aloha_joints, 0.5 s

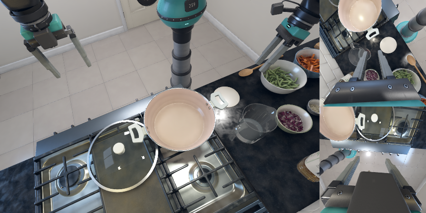R joints -1 117 7 73 115 -104 -12, 297 -514 391, -1 1 -100, 0 -100 -1, 80. L joints 95 34 -83 81 -71 84 -70, 470 50 283, -2 -40 -92, -88 44 -17, 32. Torso joints 380. Camera 733 -397 720, -52 14 -84, 40 91 -9
[1.663, 0.593, -1.443, 1.416, -1.230, 1.462, -1.222, 0.39, -0.011, 2.039, 0.128, 1.282, 2.003, -1.807, -0.206, 1.00, 0.380]

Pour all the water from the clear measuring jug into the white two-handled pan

[1.559, 0.713, -1.435, 1.436, -1.247, 1.238, -0.882, 0.39, -0.011, 2.041, 0.128, 1.283, 2.001, -1.806, -0.204, 1.00, 0.380]
